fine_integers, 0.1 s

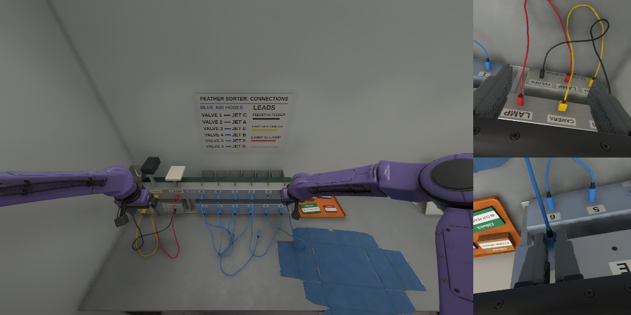R 588 -232 174, 37 0 -93, 0 100 0, 13. L 482 341 257, 17 0 -99, 0 100 0, 94. Base. Head 0 38. Camera 137 0 787, 79 0 -62, 0 -100 0
58803,-23205,17366,-2,27586,-10,1280,48238,34075,25679,-22,29712,13,9387,0,0,0,4,6647

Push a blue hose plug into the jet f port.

59822,-23136,17347,-10,27561,-17,0,48222,34069,25694,-22,29712,9,9387,-12,0,4,-8,6642
